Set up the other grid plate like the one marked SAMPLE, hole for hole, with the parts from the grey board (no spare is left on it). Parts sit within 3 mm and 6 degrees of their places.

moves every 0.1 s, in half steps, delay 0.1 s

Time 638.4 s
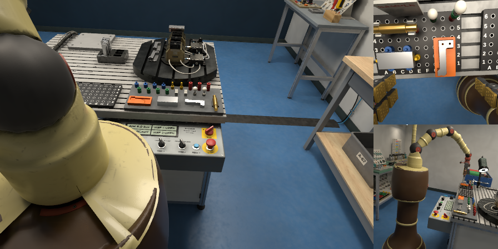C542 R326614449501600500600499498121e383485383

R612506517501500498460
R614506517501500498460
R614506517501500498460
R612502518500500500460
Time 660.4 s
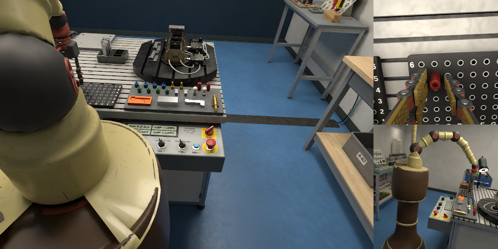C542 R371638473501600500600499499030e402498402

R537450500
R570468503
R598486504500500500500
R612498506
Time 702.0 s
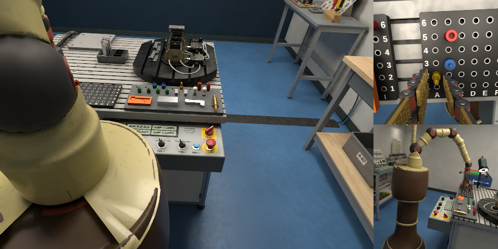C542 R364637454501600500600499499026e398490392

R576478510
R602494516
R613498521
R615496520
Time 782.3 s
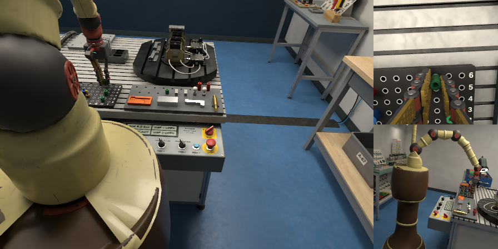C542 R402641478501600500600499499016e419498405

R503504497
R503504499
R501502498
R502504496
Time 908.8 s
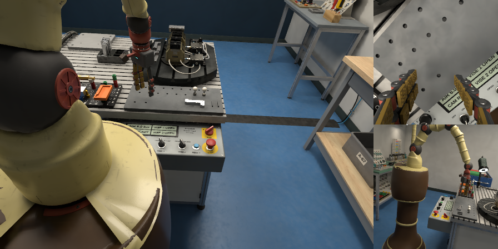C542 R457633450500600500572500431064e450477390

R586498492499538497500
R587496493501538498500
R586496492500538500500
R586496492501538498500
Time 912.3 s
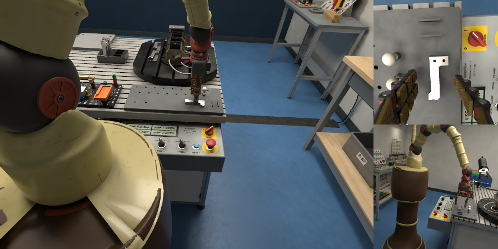C542 R509637447500600499499499400064e481485389

R512496498
R520496498
R528496496
R534496497
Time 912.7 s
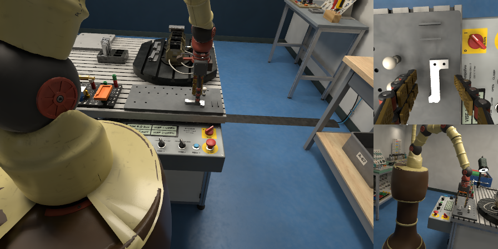C542 R512637447500600499499499400064e482485389

R536496498
R536496496
R538496497
R536494496
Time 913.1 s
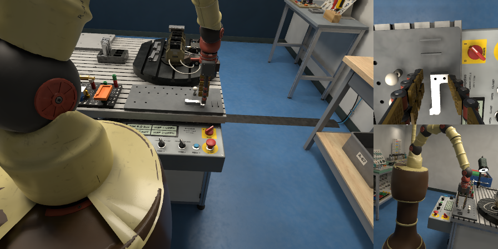C542 R519637447500600499499499400038e486487389

R538494497
R538494497
R538496497
R538496497
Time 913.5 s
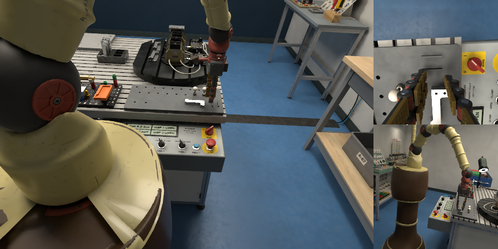C542 R527637447500600499499499400030e490489388

R538496497
R538496497
R536496496
R536496498
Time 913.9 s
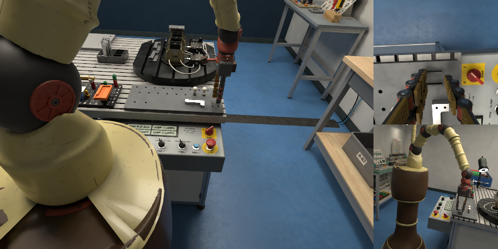C542 R535637446500600499499499400030e495491387

R536498496
R538496497
R540496497
R538498497
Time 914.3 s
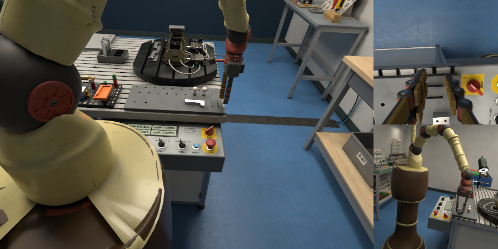C542 R543637446500600499499499400030e499493387

R538498497
R538496497
R538494497
R539494495
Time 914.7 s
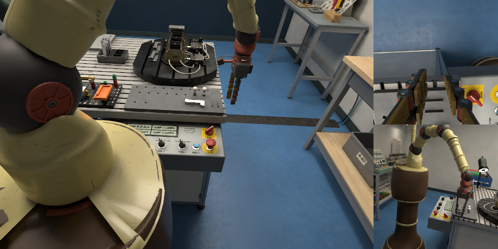C542 R551637446499600499499499400030e503496387

R537496494
R538496497
R538494497
R536496496
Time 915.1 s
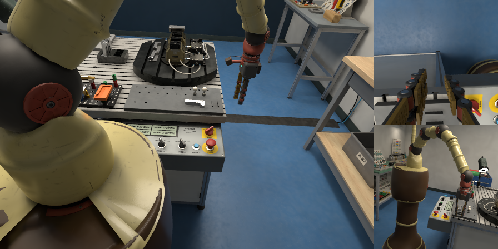C542 R559637446500600499499499400030e507499386

R536496496
R536496496
R538496497
R538498497
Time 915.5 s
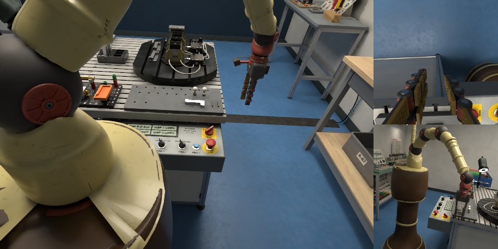C542 R567637446500600499499499400030e511503385

R538498498
R538496498
R538494498
R538496497
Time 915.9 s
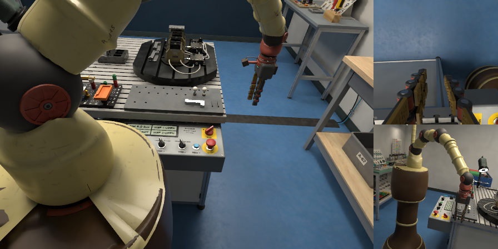C542 R575637446499600499499499400030e515507385

R536494496
R536498496
R538494497
R539496495
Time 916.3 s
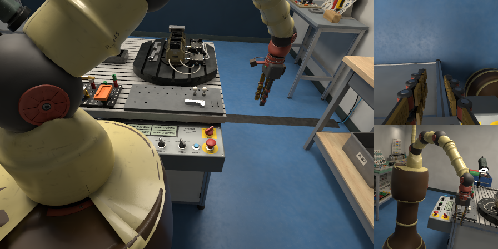C542 R583637446499600499499499400030e518512384

R539494495
R538494497
R536494496
R536496496
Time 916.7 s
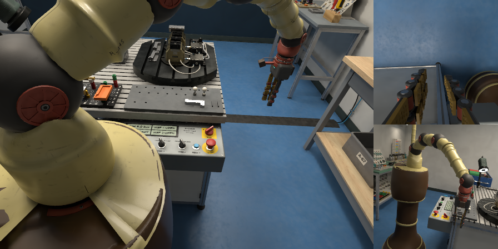C542 R591637445499600499499499400030e522518384

R536496496
R536496496
R536496496
R536496496
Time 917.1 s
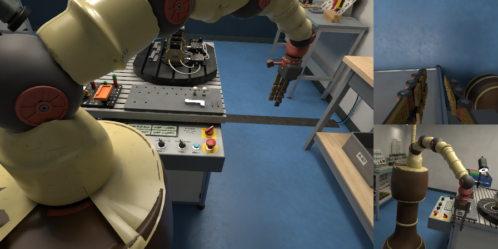C542 R599637445499600499499499400030e526525383

R538498497
R536498496
R535498495
R528496494
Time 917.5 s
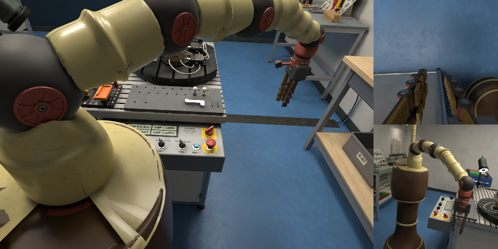C542 R607637445499600499499499400030e529536383

R516496492
Re501554498
hold
hold
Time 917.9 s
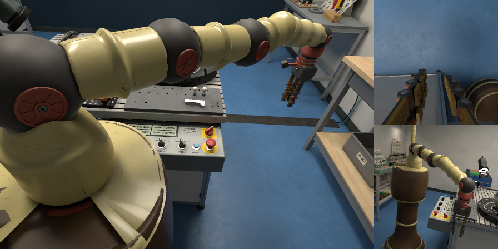C542 R613637446499600499499499400030e531551382

hold
hold
hold
hold
R491494490
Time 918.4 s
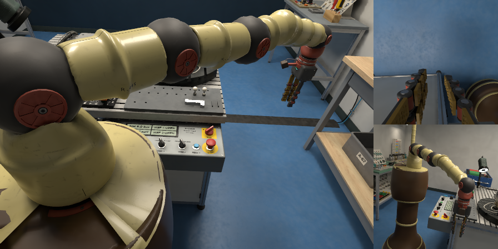C542 R613637446500600499499499400030e531550382

hold
hold
hold
hold
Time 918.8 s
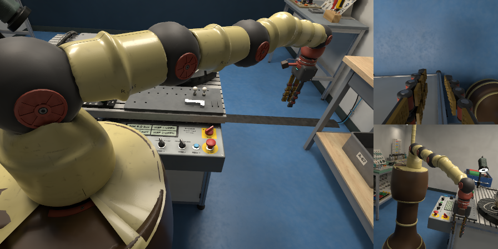C542 R613637446500600499499499400030e531552382

R489494489
hold
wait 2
R489494489
R490494487e498502499
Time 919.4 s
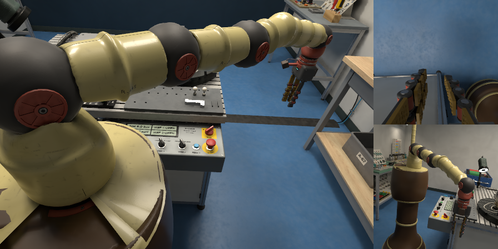C542 R613637445500600499499499400030e531552382

hold
R489494489
hold
hold
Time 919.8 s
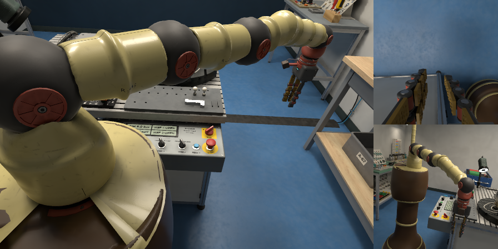C542 R614637445500600499499499400030e532551382

hold
hold
R491494490
R491494490501500498500
hold
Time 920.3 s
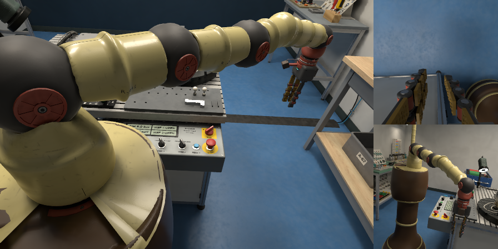C542 R614637445500600499499499400030e532553382

hold
hold
R488494488500500500470
hold
hold
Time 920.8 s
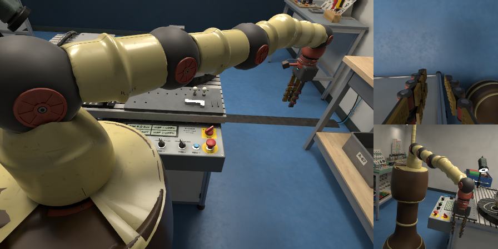C542 R614637445500600499499499400030e531554382

hold
hold
R489494491
hold
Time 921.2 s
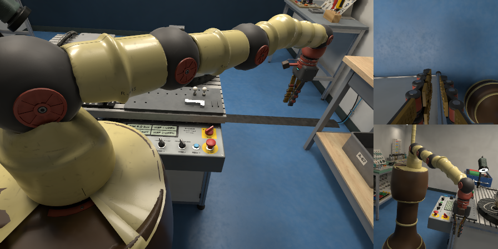C542 R614637445500600499499499400009e531554382

hold
hold
hold
R484494491500500500530e501460503
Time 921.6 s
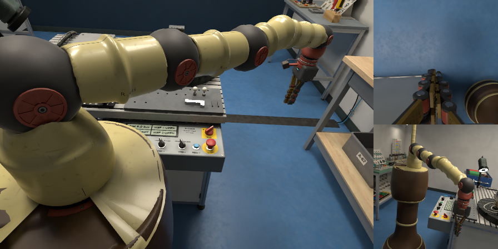C542 R614637445500600499499499400000e531555382

R476492490e501418503
R461488490e493402506
R452484495
R436492497
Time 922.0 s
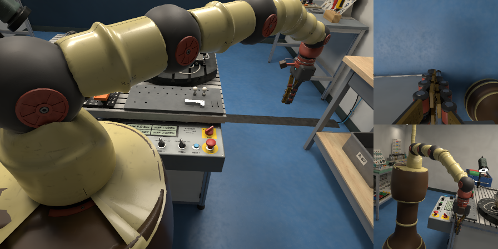C542 R610636445500600499499499400000e531538382

R425498497
R414486503
R405480504
R393482501
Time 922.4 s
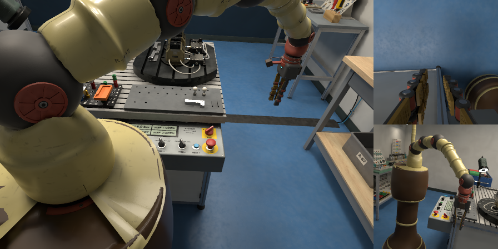C542 R595635445501600499499499400030e526518384

R390482499
R388484499
R389486501
R387488500
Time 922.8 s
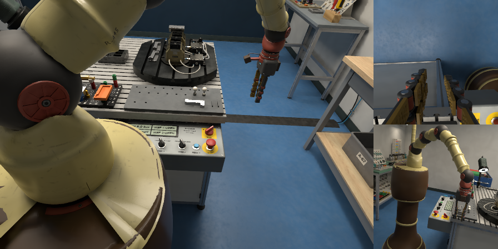C542 R573633446501600499499499400030e515501386

R387488500
R388490499
R388494499
R387498500
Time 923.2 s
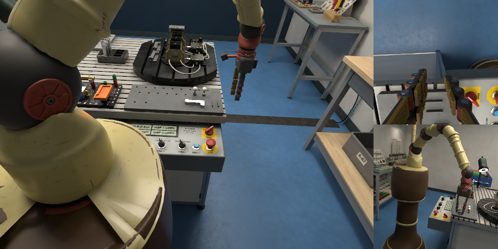C542 R551632446501600499499499400030e504490387

R388498503
R393496503
R400494500
R414494499
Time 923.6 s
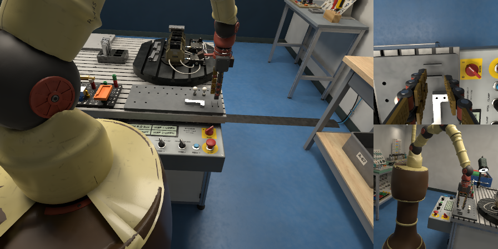C542 R529632447501600499499499400030e493483389

R425496499
R438498498
R449496498
R460496498
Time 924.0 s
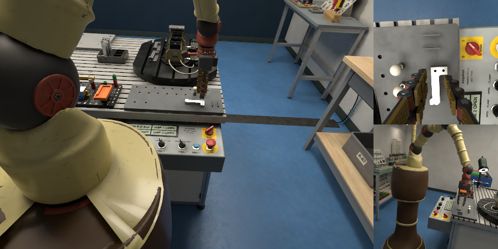C542 R515632447501600499499499400030e485479391

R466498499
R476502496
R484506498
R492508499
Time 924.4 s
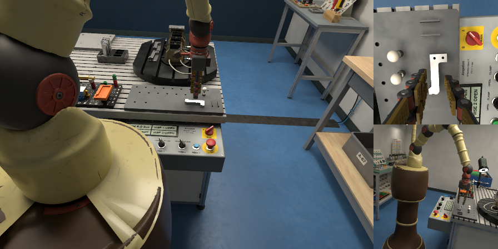C542 R509632447500600499499499400030e481478391

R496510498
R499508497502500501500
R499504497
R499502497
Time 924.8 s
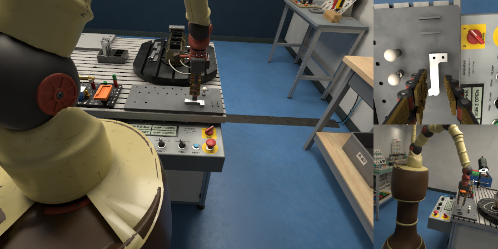C542 R508635447500600499499499400030e482480392

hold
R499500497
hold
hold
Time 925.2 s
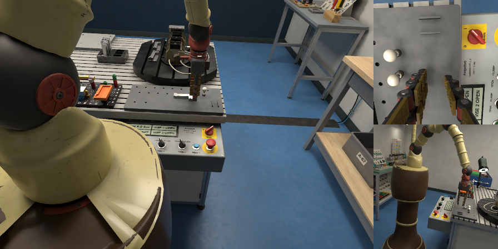C542 R508636447500600499499499400030e482481392

hold
R494496500
R490494502
R484494508500498500500
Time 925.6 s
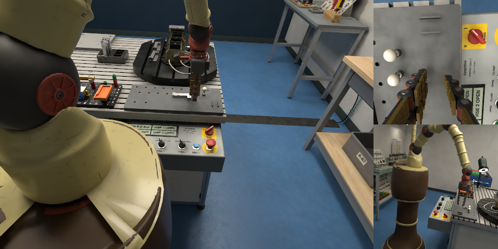C542 R508636447500600499499499400030e482481393

R477494514
R467496521500496500500
R462498523
R460498522500496500500
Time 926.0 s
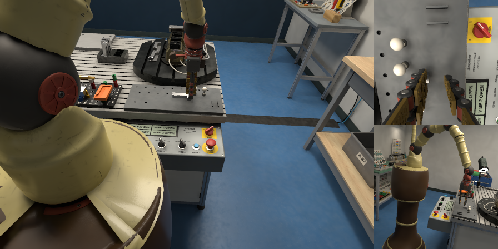C542 R503635451500600499501499400030e479481394

R464498519
R471496518500498500500
R478500517500498500500
R485502515
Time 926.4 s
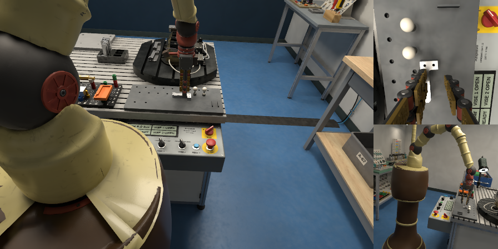C542 R496636455500600499502499400030e475482397

R490504513
R494502510
R497502507
R498500506
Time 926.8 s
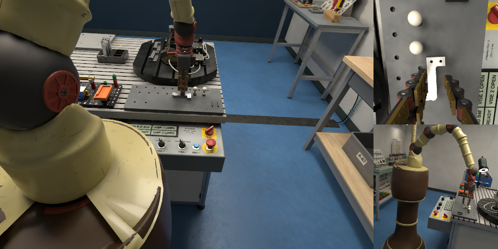C542 R495637458500600499503499400030e474484399

R498500504
R497498501
R497498501
hold
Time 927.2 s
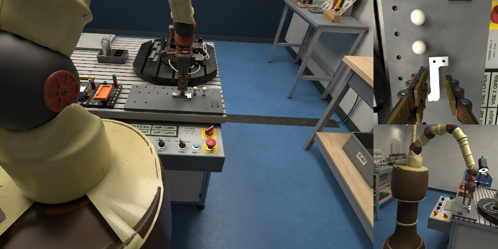C542 R495638459500600499503499400030e474485399

hold
hold
R499500497
R499504497
R498510499
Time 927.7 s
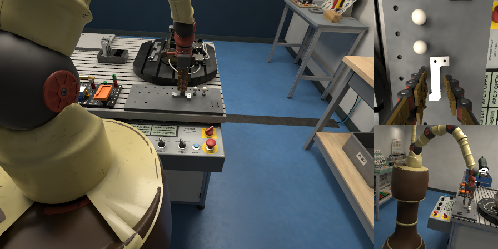C542 R495638460500600499503499400030e474485400

R498512499
R499510497
R497506497
R497504497
